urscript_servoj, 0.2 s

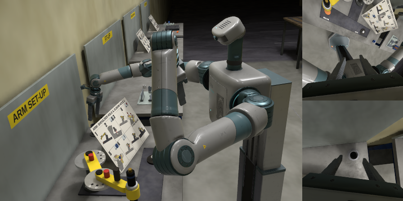R joints 82 56 -91 56 -96 70 -147, 723 -642 149, 20 -12 -97, -52 -86 0, 82. L joints 89 32 -27 118 -41 115 -56, 355 158 564, -25 -40 -88, 26 -91 34, 56. Torso joints 825. Base. Camera 605 1090 985, -14 -90 -41, -98 19 -7
servoj([1.4370, 0.9758, -1.5900, 0.9688, -1.6820, 1.2197, -2.5724]) # right
rq_move(92) # right
servoj([1.5581, 0.5508, -0.4725, 2.0530, -0.7166, 2.0046, -0.9824]) # left
rq_move(143) # left
set_torso([0.825])
set_base([0.000, 0.000, 0.0000])

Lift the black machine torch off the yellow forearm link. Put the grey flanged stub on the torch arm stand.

servoj([1.3727, 0.9350, -1.5859, 0.8631, -1.6712, 1.1397, -2.6201]) # right
servoj([1.5147, 0.6230, -0.5902, 2.0165, -0.9172, 2.0244, -1.2310]) # left
set_torso([0.828])
